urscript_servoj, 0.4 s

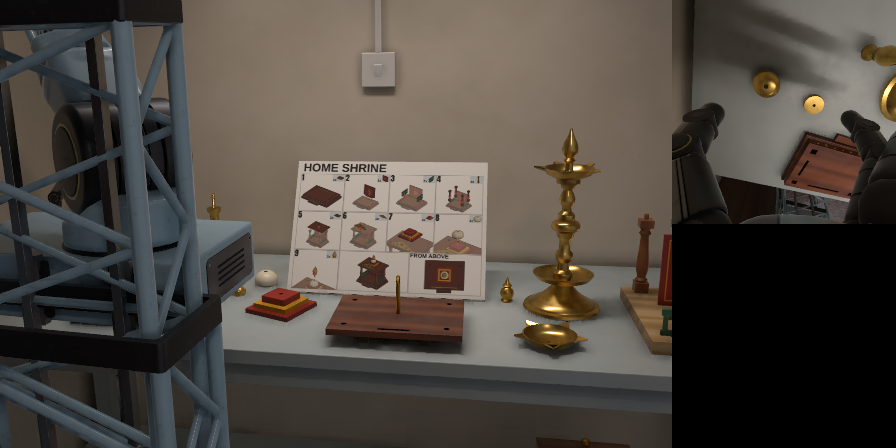R joints -52 52 -23 80 22 53 93, 682 489 144, 0 -1 -100, 36 -93 1, 136, tips 0 -81 176, 30 125 157, 0 78 178, -30 125 157. Torso joints 555. Camera -702 -481 521, 93 26 -25, 26 -96 -2
servoj([-0.9062, 0.9114, -0.3935, 1.3892, 0.3815, 0.9222, 1.6163])
rq_move(27)
set_thumb([0.000, -0.081, 0.176])
set_index([0.030, 0.125, 0.157])
set_middle([0.000, 0.078, 0.178])
set_ring([-0.030, 0.125, 0.157])
set_torso([0.555])

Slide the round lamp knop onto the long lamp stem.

servoj([-0.8992, 0.9841, -0.3282, 1.3761, 0.3715, 0.8403, 1.5021])
set_middle([0.000, 0.079, 0.178])
set_ring([-0.030, 0.124, 0.158])
